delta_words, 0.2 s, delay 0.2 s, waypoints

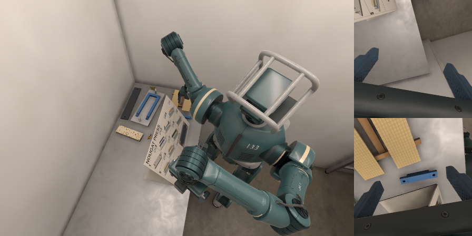R 74 982 768, -5 99 -13, 94 0 -35, 106. L 35 619 149, 0 100 0, 74 0 -67, 110. Base. Camera 1073, 0 83 55, 100 0 0

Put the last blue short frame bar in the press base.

R left 3 down 9 near 11 tipaway 0 close 1 L right 0 B500500500
